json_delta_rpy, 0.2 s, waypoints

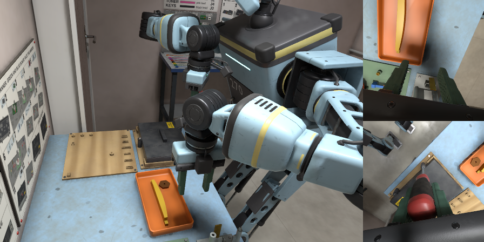R 310 58 1041, 0 0 -100, 55 84 0, 29. L 393 317 958, 0 0 -100, -100 2 0, 51. Base. Camera 599 758 1399, -30 -82 -48, -95 29 9

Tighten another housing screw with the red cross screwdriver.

{"right": {"position": {"x": -1.0, "y": -2.9, "z": -4.0}, "rotation": {"roll": 0.0, "pitch": 0.0, "yaw": -30.1}, "grip": 0.00}, "left": {"position": {"x": 0.4, "y": 0.2, "z": 0.2}}}
